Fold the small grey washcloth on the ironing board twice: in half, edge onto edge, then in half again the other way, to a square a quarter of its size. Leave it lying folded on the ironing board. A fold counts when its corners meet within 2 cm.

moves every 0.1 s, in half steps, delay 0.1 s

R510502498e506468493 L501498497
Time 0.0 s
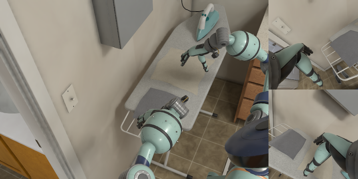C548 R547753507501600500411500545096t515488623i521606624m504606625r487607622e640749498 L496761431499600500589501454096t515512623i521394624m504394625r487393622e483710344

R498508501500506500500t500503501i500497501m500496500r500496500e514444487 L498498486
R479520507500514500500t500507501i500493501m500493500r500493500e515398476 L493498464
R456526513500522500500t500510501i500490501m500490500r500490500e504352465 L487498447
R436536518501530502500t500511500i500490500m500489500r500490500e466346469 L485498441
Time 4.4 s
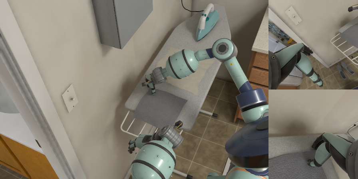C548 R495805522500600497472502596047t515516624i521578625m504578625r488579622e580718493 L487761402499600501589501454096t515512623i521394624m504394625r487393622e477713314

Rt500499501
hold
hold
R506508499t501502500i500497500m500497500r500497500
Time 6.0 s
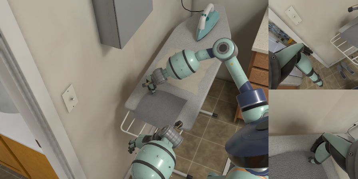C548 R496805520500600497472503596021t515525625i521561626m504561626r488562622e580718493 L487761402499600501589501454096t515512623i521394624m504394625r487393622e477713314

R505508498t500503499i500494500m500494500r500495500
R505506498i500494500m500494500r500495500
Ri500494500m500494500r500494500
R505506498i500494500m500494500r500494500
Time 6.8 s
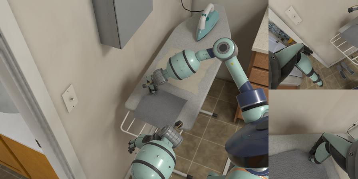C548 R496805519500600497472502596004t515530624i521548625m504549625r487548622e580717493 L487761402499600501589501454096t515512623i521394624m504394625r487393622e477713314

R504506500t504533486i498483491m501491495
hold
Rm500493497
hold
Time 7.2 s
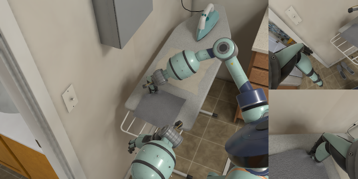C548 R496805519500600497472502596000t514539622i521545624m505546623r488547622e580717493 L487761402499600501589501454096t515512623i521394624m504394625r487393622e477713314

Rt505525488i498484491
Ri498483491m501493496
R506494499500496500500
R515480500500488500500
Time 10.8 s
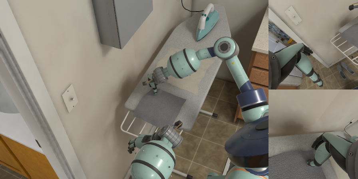C548 R498803521500600497478503598047t515516625i521578626m504578625r488578622e581716493 L487761402499600500589501454096t515512623i521394624m504394625r487393622e477713313

R504506498
R504506498
R504506498
R504506498
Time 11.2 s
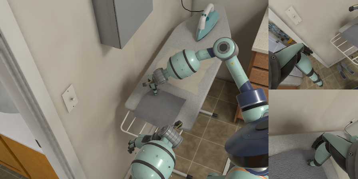C548 R498805521500600497478503598047t515516625i521578626m504578625r488578622e580717493 L487761402499600500589501454096t515512623i521394624m504394625r487393622e477713313

R504506498
hold
R504506498
hold
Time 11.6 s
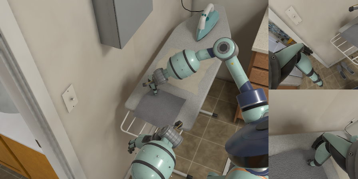C548 R498805521500600497478503598047t515516625i521578626m504578625r488578622e580717493 L487761402499600501589501454096t515512623i521394624m504394625r487393622e477713313

hold
R504506498t501503500i500495500m500497501r500496500
Rt501505500i500494500m500496501r500495500
R505506496i500494500m500495500r500495500
R505506496i500493500m500494500r500495500
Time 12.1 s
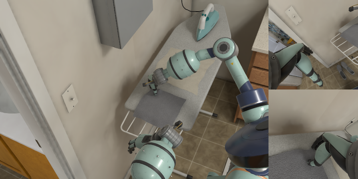C548 R498805521500600497478503598043t514517624i521574626m504576626r488575622e580717493 L487761402499600501589501454096t515512623i521394624m504394625r487393622e477713313

R505506496t501505500i500493500m500494500r500495500
Ri500493500m500495500r500495500
R505506498t501505500i500493500m500494500r500494500
R505506498t501505500i500493500m500494500r500494500
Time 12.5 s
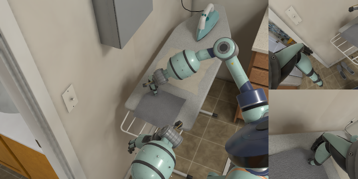C548 R498805520500600497478503598033t514520624i521567626m504570626r488570622e580717493 L487761401499600501589501454096t515512623i521394624m504394625r487393622e477713313

R505506498t501505500i500493500m500494500r500494500
R504506498t501506500i500493500m500494500r500494500
R504506498t500506500i500492500m500494500r500494500
R505506496t501507500i500492499m500494500r500494500
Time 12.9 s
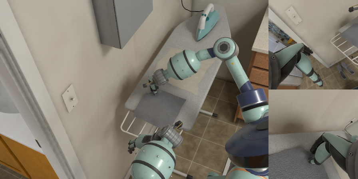C548 R498805519500600497478503598022t514523625i521558626m504562626r488562622e580716493 L487761401499600501589501454096t515512623i521394624m504394625r487393622e477713313

Rt501508499i500491498m500494499r500494500
R505504498t501508500i500493498m500494500r500494500
Rt501503500m500494500r500494500
R504506498m500495500r500494500
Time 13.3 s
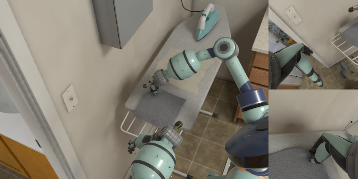C548 R498805518500600497478503598010t514527625i522549625m504554625r487555622e581716493 L487761401499600501589501454096t515512623i521394624m504394625r487393622e477713313

R505506498t501502499m500494499r500494499
R505506496t501513497i499495498m500498498
R505506498t503524493i498489495m500496497
Rt504534487i497483492m501494496r500499500
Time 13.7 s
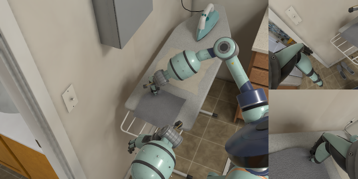C548 R498805518500600497478503598004t514529625i521547625m504548625r487548621e581716492 L487761402499600500589501454096t515512623i521394624m504394625r487393622e477713313

Rt505534485i497482490m501493496
Ri498481490
Rt505533485m500492496
Rt505530486i498489494
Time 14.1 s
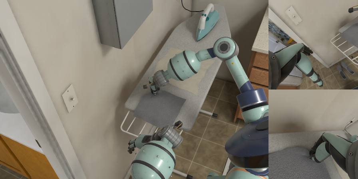C548 R498805517500600497478503598000t514534624i521545624m505549624r487547621e581716492 L487761401499600501589501454096t515512623i521394624m504394625r487393622e477713313

hold
Rt505531486
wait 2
Rm501490495
hold
R506494499500496500500
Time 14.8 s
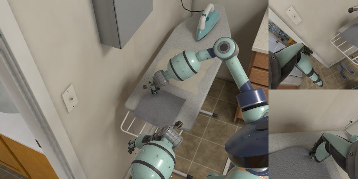C548 R498805517500600497478503598000t513536624i520541622m503550625r487547621e580716492 L487761401499600501589501454096t515512623i521394624m504394625r487393622e477713313

R514482502502488499500t506531486
R522466505502478499500
R528452505502468499500
R529446502500464500500
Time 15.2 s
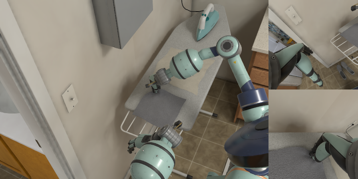C548 R500803518500600498472502596000t512537623i520541622m502550625r487547621e586715493 L486761402499600500589501454096t515512623i521394624m504394625r487393622e477713313

R529452500500464500500m503489495
R525462498500464500500
R524470496500462500500
R524474496500462500500
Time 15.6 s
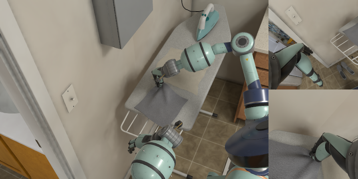C548 R505793518501600498448502586000t512538623i521541622m502550625r487547621e600715496 L487761402499600500589501454096t515512623i521394624m504394625r487393622e477713313

R524478496500464500500t506530486
R523482492500464500500
R524486489502462499500
R521492488502462499500
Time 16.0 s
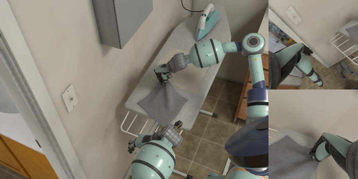C548 R509787517501600499424501565000t512539623i521542623m501550626r487547621e612719498 L487761402499600500589501454096t515512623i521394624m504394625r487393622e477713313

R521500488500464500500m504488494
R519504485500464500500
R519508483499462498500
R519512483499462498500t505529486
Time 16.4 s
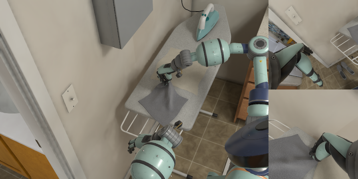C548 R513787515500600500409501543000t514539623i521544623m506551626r487547621e619725499 L487761402499600500589501454096t515512623i521394624m504394625r487393622e477713313

R519516483500464500500
R518518481500464500500
R518518481500462500500
R516518482500462500500
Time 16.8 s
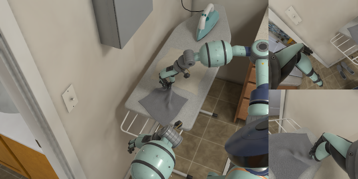C548 R516791511501600500401501516000t515539623i521545624m507551626r487547621e623732501 L487761402499600500589501454096t515512623i521394624m504394625r487393622e477713313

R519522478500462500500
R518526477500464500500
R518526477500466500500
R514520483500472500500
